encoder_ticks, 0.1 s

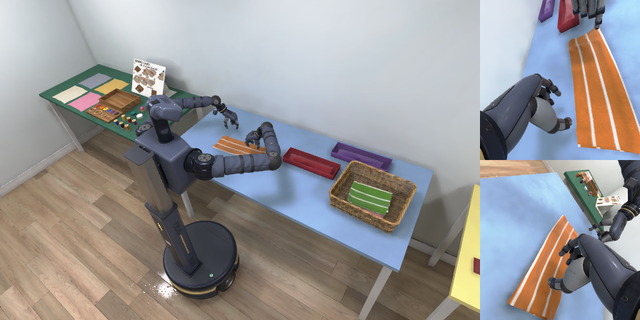R joints 78 44 -87 88 114 -59 -71, 547 -127 107, 16 7 -99, -21 98 3, 33, tips 15 14 124, 15 80 125, 7 44 74, -10 40 66, -22 39 60. L joints 84 34 -94 73 104 -53 -27, 626 119 107, -8 4 -100, -49 87 7, 33, tips 15 -14 124, 15 -80 125, 7 -43 74, -10 -40 66, -21 -39 59. Torso joints 679. Base. Camera -529 -1050 1336, 52 51 -69, 63 -77 -10
2940,2547,1060,3047,3348,1378,1235,33,15,14,124,15,80,125,7,44,74,-10,40,66,-22,39,60,3009,2431,984,2880,3235,1445,1746,33,15,-14,124,15,-80,125,7,-43,74,-10,-40,66,-21,-39,59,679,0,0,2048

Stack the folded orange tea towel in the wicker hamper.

2944,2517,1048,3055,3324,1393,1301,34,15,13,124,15,80,125,6,44,73,-10,40,66,-21,39,59,2989,2391,1009,2846,3253,1427,1665,33,15,-13,124,15,-80,125,7,-43,75,-10,-40,66,-21,-39,59,680,0,0,2048
